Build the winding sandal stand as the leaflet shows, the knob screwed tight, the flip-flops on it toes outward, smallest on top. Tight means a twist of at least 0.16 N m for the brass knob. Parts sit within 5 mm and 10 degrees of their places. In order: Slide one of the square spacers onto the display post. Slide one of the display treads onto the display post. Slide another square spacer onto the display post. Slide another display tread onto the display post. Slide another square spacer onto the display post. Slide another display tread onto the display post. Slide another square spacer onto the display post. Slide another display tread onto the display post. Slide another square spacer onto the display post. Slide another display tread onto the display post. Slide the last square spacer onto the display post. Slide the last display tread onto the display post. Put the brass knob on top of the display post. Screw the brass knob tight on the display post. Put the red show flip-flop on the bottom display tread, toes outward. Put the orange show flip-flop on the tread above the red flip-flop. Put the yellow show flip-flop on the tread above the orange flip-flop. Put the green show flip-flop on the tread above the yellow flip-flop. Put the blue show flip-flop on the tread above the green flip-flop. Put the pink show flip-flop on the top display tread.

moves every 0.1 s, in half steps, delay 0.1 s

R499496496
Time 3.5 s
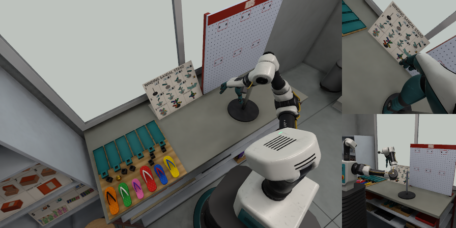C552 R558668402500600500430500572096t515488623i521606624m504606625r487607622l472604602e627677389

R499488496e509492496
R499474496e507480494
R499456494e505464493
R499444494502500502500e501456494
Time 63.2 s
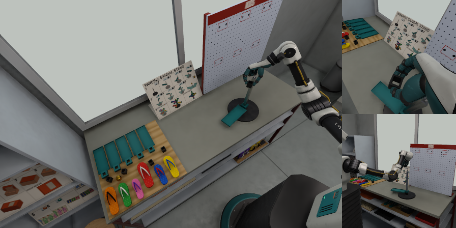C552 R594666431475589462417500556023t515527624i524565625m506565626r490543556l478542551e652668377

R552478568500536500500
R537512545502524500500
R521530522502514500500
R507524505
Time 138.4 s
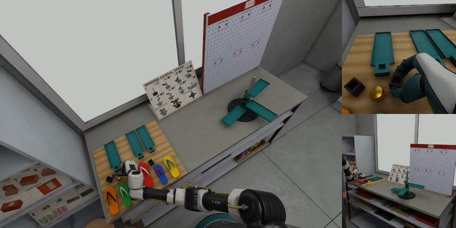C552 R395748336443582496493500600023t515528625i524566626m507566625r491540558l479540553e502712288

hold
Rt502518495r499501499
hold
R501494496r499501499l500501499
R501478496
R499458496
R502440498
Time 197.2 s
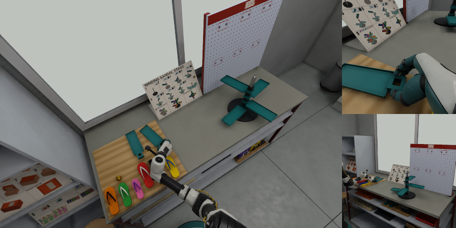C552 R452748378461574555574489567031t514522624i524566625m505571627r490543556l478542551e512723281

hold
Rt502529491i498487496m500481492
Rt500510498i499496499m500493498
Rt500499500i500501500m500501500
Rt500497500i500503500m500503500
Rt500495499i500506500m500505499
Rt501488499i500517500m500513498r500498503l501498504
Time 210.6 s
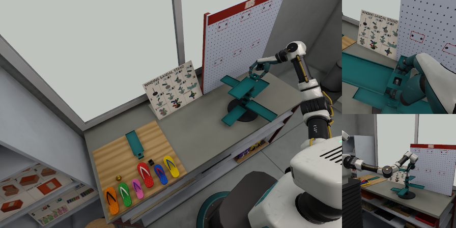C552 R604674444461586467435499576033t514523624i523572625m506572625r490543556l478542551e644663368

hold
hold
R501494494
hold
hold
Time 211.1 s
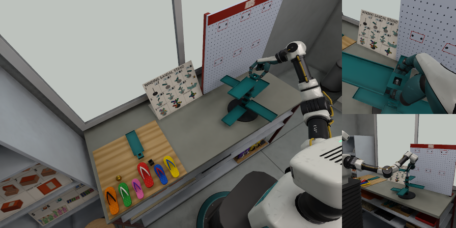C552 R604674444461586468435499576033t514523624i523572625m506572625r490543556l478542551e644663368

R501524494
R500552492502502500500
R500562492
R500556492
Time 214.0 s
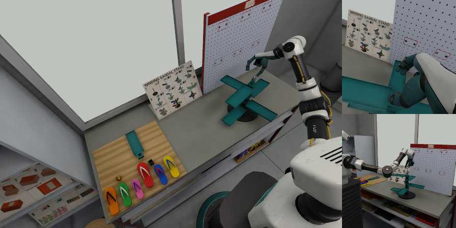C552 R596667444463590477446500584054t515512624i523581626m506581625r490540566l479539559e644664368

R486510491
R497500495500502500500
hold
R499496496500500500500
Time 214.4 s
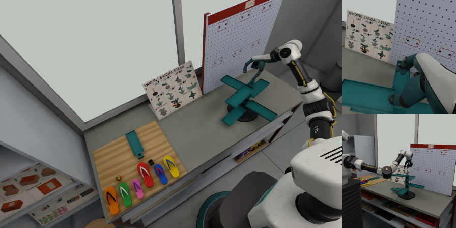C552 R594668443462590477448499585054t515512624i523581626m506581625r490540566l479539559e646664366

B500502503
B501507513
B501514528
B501522542
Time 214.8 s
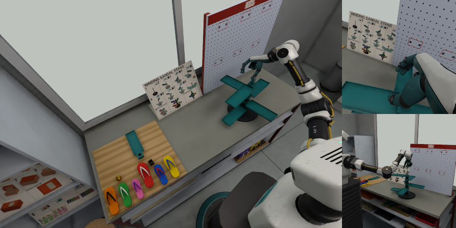C552 R589668443462589476445499584054t515512624i523581626m506581625r490540566l479539559e644664367

B502529553
B502533562
B502536568
B502538572
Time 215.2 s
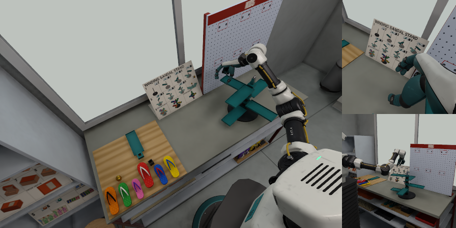C552 R547668435467590470432499573054t515512624i523581626m506581625r490540566l479539559e618664369

B502538571
B501536568
B501532561
B502526551
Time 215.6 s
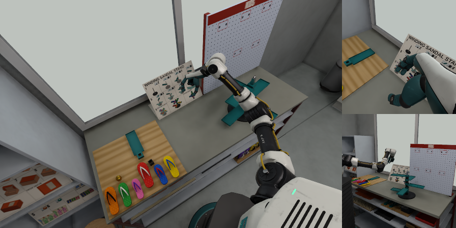C552 R499668415474590464418499557054t515512624i523581626m506581625r490540566l479539559e582664366

B502520539
B501514526
B500506511
hold
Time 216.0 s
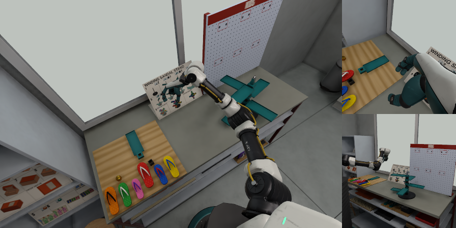C552 R477668402478590461412500548054t515512624i523581626m506581625r490540566l479539559e562664361

hold
hold
hold
hold
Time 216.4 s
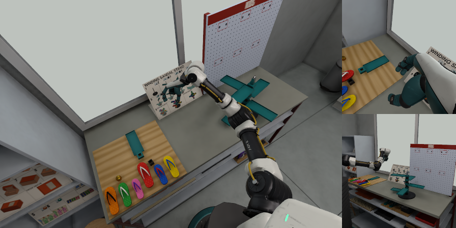C552 R478668403478589461412499548054t515512624i523581626m506581625r490540566l479539559e561664361

hold
hold
hold
R492514483500504500500
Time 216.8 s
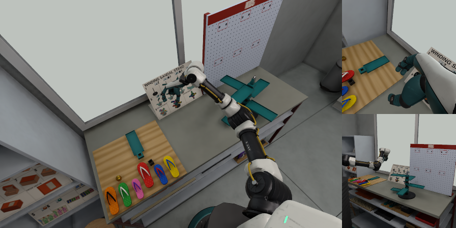C552 R478668403478590461412499548054t515512624i523581626m506581625r490540566l479539559e561664361

R478534468498508500500
R466556450497512503500
R459572435497514503500
R455584426495516503500
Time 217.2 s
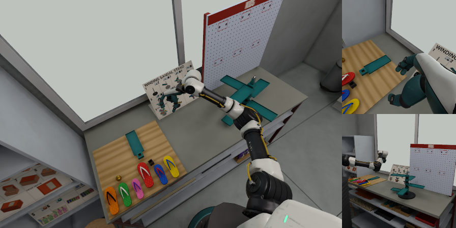C552 R472678395475589461416500554054t515512624i523581626m506581625r490540566l479539559e568664360

R452588423495518505500
R452588425495518505500
R451586427495516503500
R449586427495516503500
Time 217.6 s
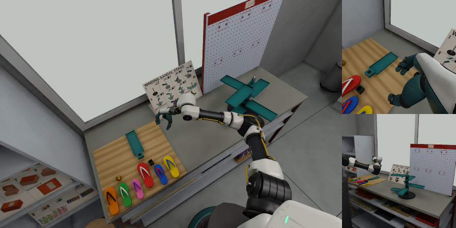C552 R462697380468586462423500564054t515512624i523581626m506581625r490540566l479539559e572673357

R449584427497518505500
R449586427497518505500
R449586429497518505500
R452586431497516503500
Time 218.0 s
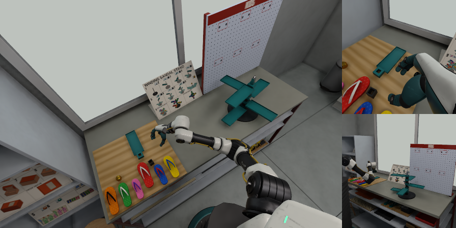C552 R451716365460584463432500573054t515512624i523581626m506581625r490540566l479539559e559703340

R457576438497514503500
R468560450498512502500
R480540464500508502500
R489520480500504502500
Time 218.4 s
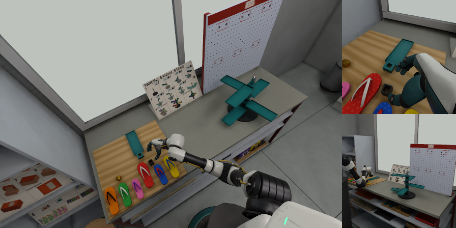C552 R442731353455582465440500580054t515512624i523581626m506581625r490540566l479539559e547720317

hold
hold
hold
hold
hold
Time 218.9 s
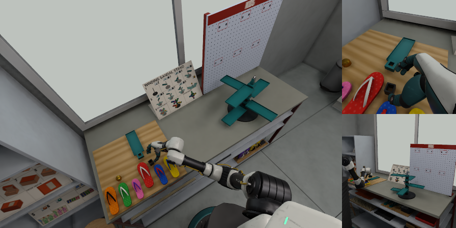C552 R441733352454582466440500580054t515512624i523581626m506581625r490540566l479539559e546721313

R500496500
hold
hold
hold
R496516493t500505500i500495500m500495500
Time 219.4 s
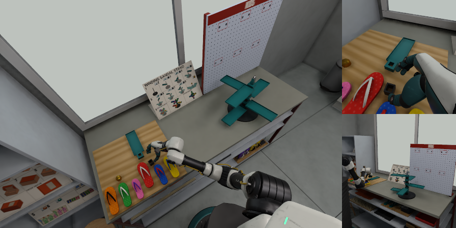C552 R441733352454582466440500580054t515512624i523581626m506581625r490540566l479539559e546721313

R491538488
R486550483t501500500i500499500m500499500
R484550485t501509499i500496499m500496499r500500499l500500499
R487544487500500500500t501500500i500499500m500499500r500500501l501500500
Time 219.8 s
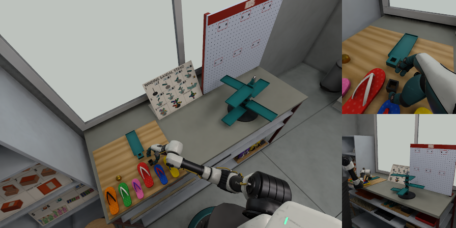C552 R438743350454582466440500580046t515516624i523577625m506577625r490540566l479539559e544723307

R490532490t500508499i500495499m500495499r500500499l500500499
R494516493500500500500t499498500i500501500m500501500r500500501l500500501
hold
hold
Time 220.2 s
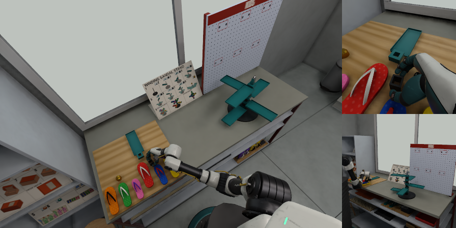C552 R437748349454582466440500580041t515520624i523575625m506575625r490540566l478539560e542724305

Rt500497500
hold
Rt500497500
Rt500498501
hold
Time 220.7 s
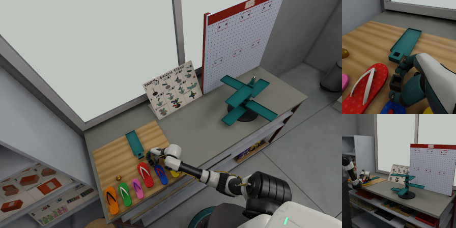C552 R437748349454582466440500580044t515517624i523576625m506576625r490540566l478539560e542724305

hold
Rt499505500i500496500m500496500
Rt500506499
Ri500496500m500496500
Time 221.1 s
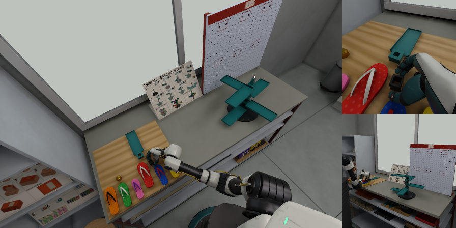C552 R437748349454582466440500580040t515519625i523574625m506574625r490540566l478539560e542724305

Rt500505500i500496500m500496500
Ri500496500m500496500
Rt500503500i500496500m500496500
Rt500504500i500496500m500496500
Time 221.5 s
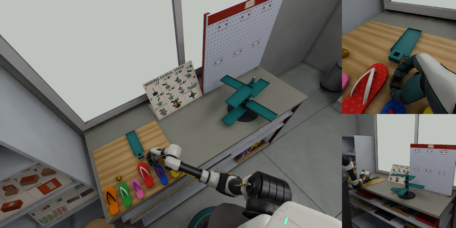C552 R437748349454582466440500580029t515525624i523568625m506568625r490540566l478539560e542724305

Rt500504500i500496500m500496500
Rt500501500i500496500m500496500
Rt500504499i500499500m500499500r500500499l500500499
Rt501511497i500496499m500496498r500500498l501500498
Rt501518495i499494498m500494497r500500497l501500497
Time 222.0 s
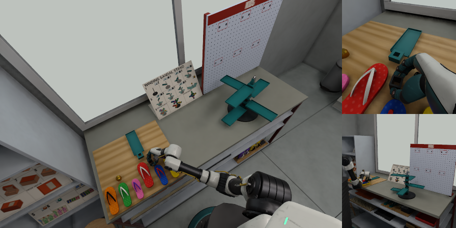C552 R437748349454582466440500580025t515526624i524566626m506566625r490540566l478539559e542724305

Ri499493498m500493497r500500497
Rt501517495i499491497m499492497r500500497l501500497
Rr500500497
Ri499492498r500500497l501500498
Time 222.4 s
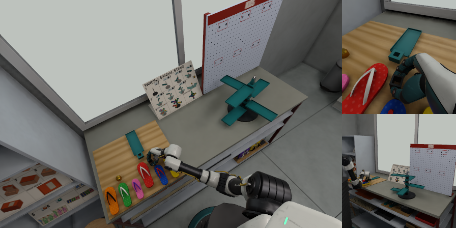C552 R437748349454582466440500580023t515528624i524566625m506566625r491540562l479539556e542724305

Rr500500497l500500498
R502486498
R502462498t502516496r500501498l500501498
R502436500
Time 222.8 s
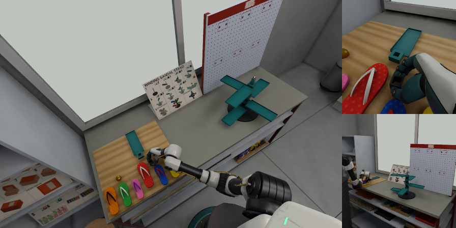C552 R437747349454582466440500580023t515528624i524566625m506566625r491539559l479539554e542724305

R507412505500498500500
R518402518500492500500r499501498l500501499
R536404543500486500500
R550406567500480500500
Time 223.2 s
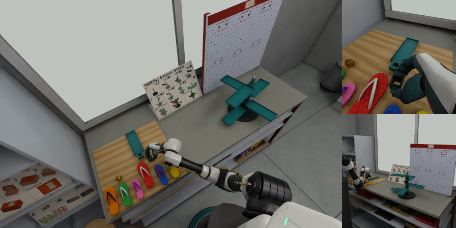C552 R440728352455582464437500578023t515528624i524566625m506566625r490541557l479541552e545719318

R556408578500478500500r500502499l500501499
R561408579500478500500
R560412575500478500500
R560414577500478500500
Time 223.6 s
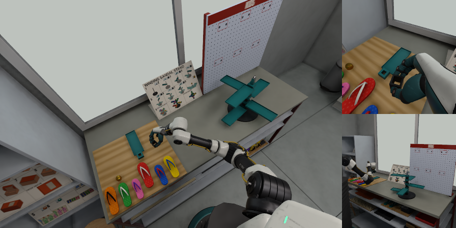C552 R452710368461582458426500567023t515528624i524566625m506566625r490542556l478542551e562695347

R559414579498478500500
R560410583500478500500
R559406579500478500500
R555408574500478500500
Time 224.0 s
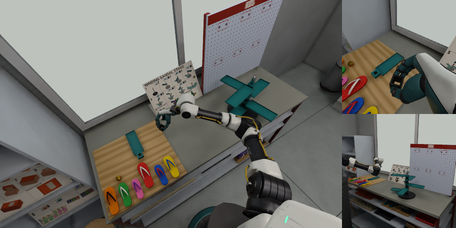C552 R465692385469582452416500555023t515528624i524566625m506566625r490543556l478542551e570670359

R549418565498480500500
R544426560500482500500
R539434555500484500500
R536442549500484500500
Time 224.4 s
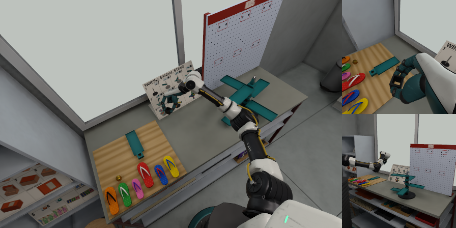C552 R474677398475582449410500544023t515528624i524566625m506566625r490543556l478542551e562667360

R530452541500486498500
R522464526500490498500
R515476513500494498500
R509488502
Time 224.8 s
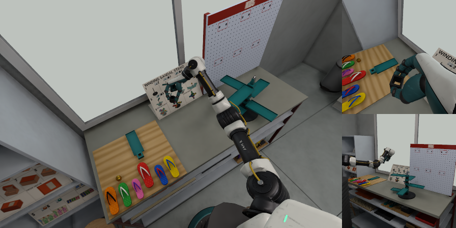C552 R481667408480582446406500535023t515528624i524566625m506566625r490543556l478542551e546661361

hold
R501498496502500500500
hold
hold
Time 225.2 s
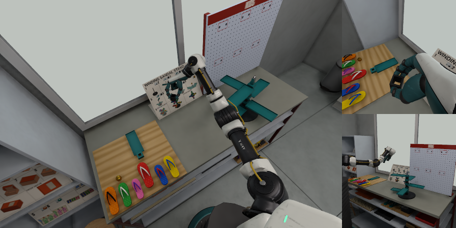C552 R482666409481582446406500533023t515528624i524566625m506566625r490543556l478542551e544659361

hold
R503496493
R504496491
hold
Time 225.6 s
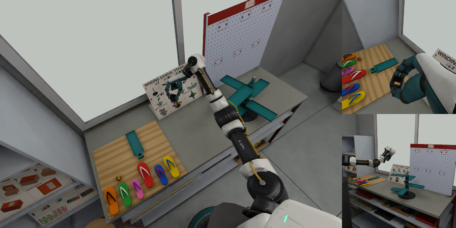C552 R482666409481582446406500533023t515528624i524566625m506566625r490543556l478542551e545660361

Rt500516495i499491497
hold
hold
B500499498
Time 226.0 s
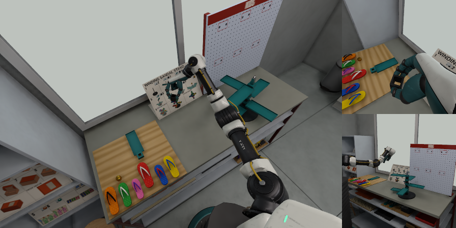C552 R482666409481582446406500533023t514528624i524565625m506566625r490543556l478542551e545660361

B499494489
B498487475
B496479461
B494473449
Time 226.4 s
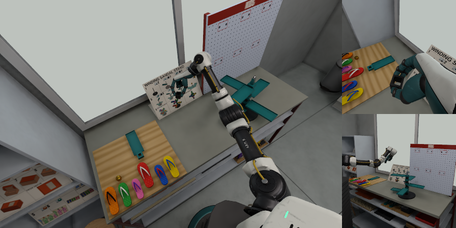C552 R496666417477582448408500540023t514528624i524565625m506566625r490543556l478542551e557659366

Rt502516496 B493468439
B493464432
B492462429
B491463428
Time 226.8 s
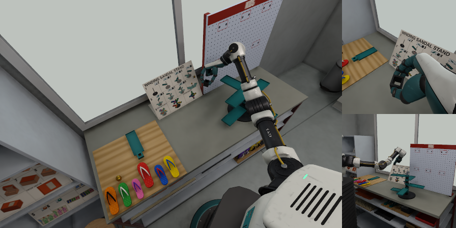C552 R537666434468582452417500555023t514527624i524565625m506566625r490543556l478542551e582659372

B492465431
B493468438
B494472447
R494496493 B496478458
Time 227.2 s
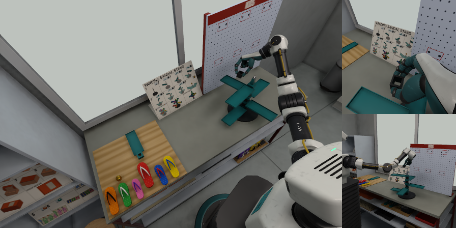C552 R590666445459582460431500572023t514527624i524565625m506566625r490543556l478542551e625660374

B498485472
B499493487
Rt503517496m500492498
hold
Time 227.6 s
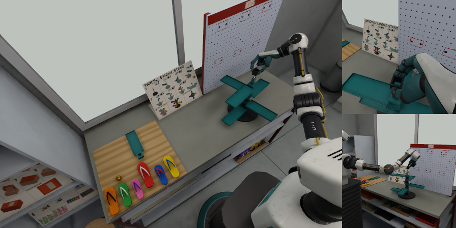C552 R603666446457582462434500576023t515527624i524565625m506566625r490543556l478542551e634660373

hold
hold
hold
hold
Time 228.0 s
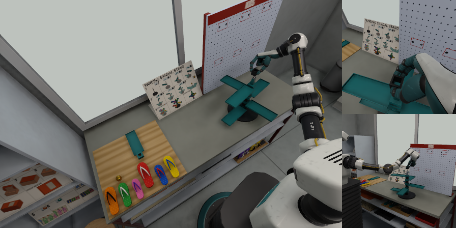C552 R602666446457582462434500575023t516527625i524565625m506565625r490543556l478542551e634660374

hold
hold
R502484489502500498500
R505476487503500495500
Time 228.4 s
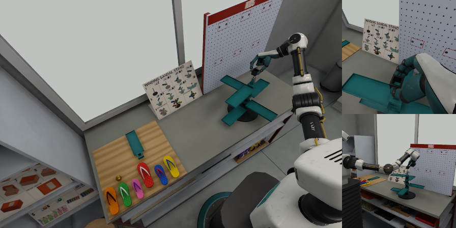C552 R602666446457582462434500575023t516527625i524565625m506565625r490543556l478542551e634660374

R505494487
R502518491
R501518494
hold
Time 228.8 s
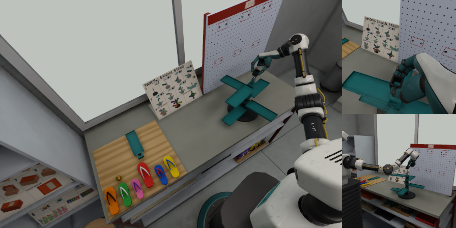C552 R603666444459583463434501575023t516527625i524565625m506565625r490543556l478542551e636661372

R499498494
hold
hold
hold
hold
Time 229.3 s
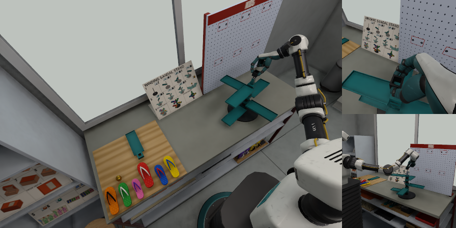C552 R603667444459583463434501575023t516527625i524565625m506565625r490543556l478542551e637661372

R501496496
R502496498t501517495
hold
hold
hold
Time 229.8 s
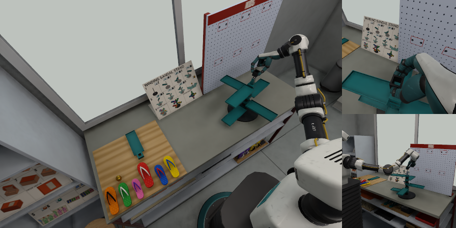C552 R603667445458583463434500575023t515527625i524565625m506565625r490543556l478542551e637661372

R499504494502502498500
R499510494
R499512494502502500500
R499512494
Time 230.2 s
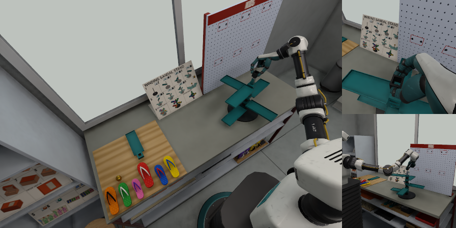C552 R603669444459584464435501576023t515527625i524565625m506565625r490543556l478542551e639662371

R501512494500502500500
R501516494
R501526496
R501536496
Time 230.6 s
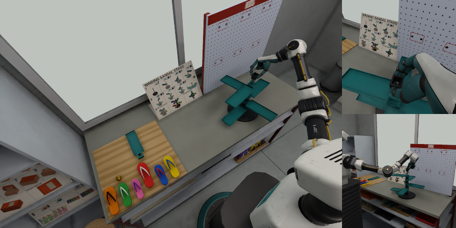C552 R603674444459584465436501577023t515528624i524565625m506566625r490543556l478542551e642664369

R501540494
R501540494
R501532494
R501524496
